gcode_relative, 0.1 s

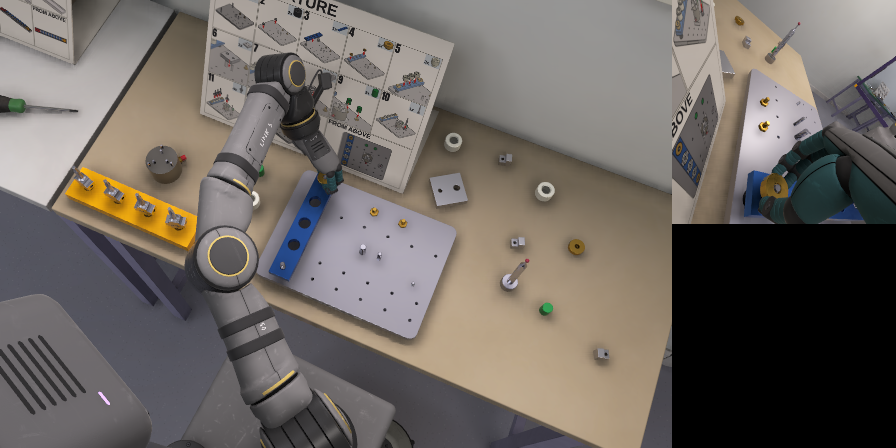R 471 177 64, 0 0 -100, -50 -87 0, 20, tips 13 23 104, 18 55 105, 3 55 105. Base. Camera 9 -63 1126, 34 16 -93, 44 -90 1

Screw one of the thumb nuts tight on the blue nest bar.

G91 G1 X-0.3 Y0.1 Z0.1 A0.0 B0.0 C0.0 S24.9
M100 (thumb) 0.2 -2.1 0.4
M100 (index) -0.3 1.8 0.3
M100 (middle) -0.1 1.5 0.2
